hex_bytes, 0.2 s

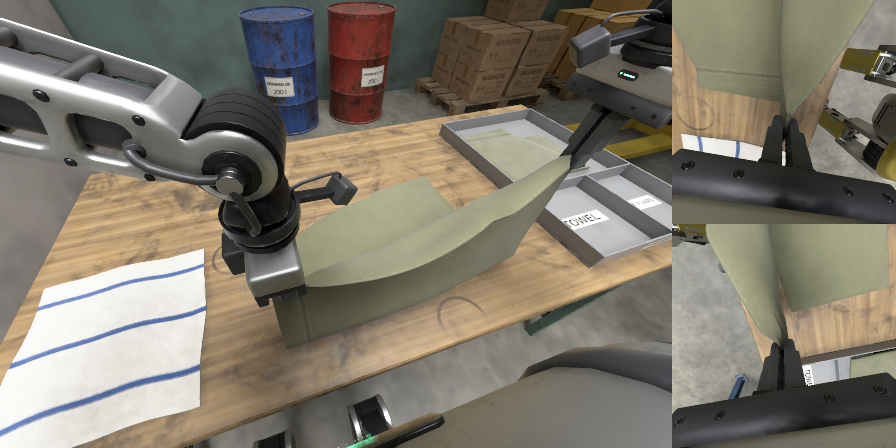R 334 204 304, 0 100 0, -30 0 96, 4. L -67 306 158, 0 100 0, 30 0 -96, 6. Base. Head -17 49. Camera 471, 0 75 66, 100 0 0

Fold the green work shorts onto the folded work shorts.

800800800800800800FE4800800800800800800EF0800800800800800
